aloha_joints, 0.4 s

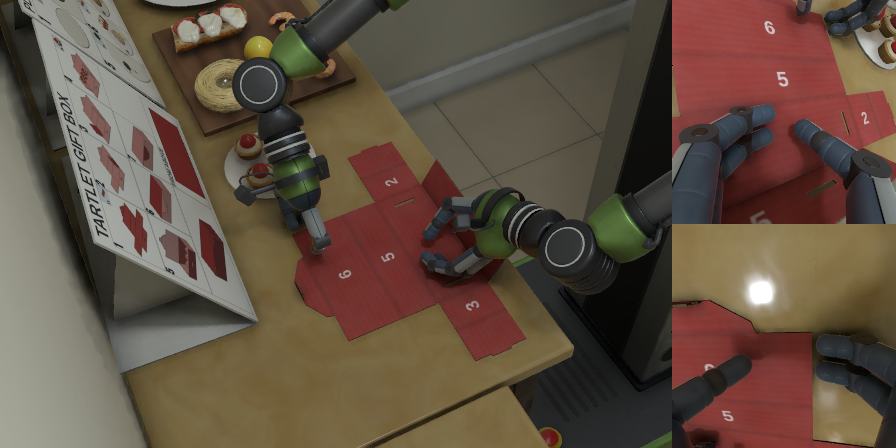R joints -2 10 54 54 -71 72, 479 -100 5, 0 17 -99, -3 -98 -17, 48, tips 0 -34 129, 12 32 130, -12 32 130. L joints -11 -18 71 90 -63 16, 336 10 29, 51 -52 -68, -34 -85 39, 16, tips 0 17 145, 12 -16 147, -12 -16 146. Torso joints 816. Base. Camera 723 640 1014, -23 -58 -78, -90 44 -7
[-0.201, -0.317, 1.241, 1.573, -1.106, 0.285, 0.13, 0.000, 0.017, 0.145, 0.012, -0.016, 0.147, -0.012, -0.016, 0.146, -0.034, 0.178, 0.944, 0.939, -1.240, 1.256, 0.38, 0.000, -0.034, 0.129, 0.012, 0.032, 0.130, -0.012, 0.032, 0.130, 0.816, 0.000, 0.000, 0.000]

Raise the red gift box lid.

[-0.194, -0.310, 1.212, 1.573, -1.109, 0.277, 0.27, 0.000, 0.018, 0.145, 0.012, -0.016, 0.147, -0.012, -0.050, 0.151, -0.066, 0.185, 0.929, 0.949, -1.212, 1.268, 0.38, 0.000, -0.034, 0.130, 0.012, 0.032, 0.130, -0.012, 0.032, 0.130, 0.815, 0.000, 0.000, 0.000]
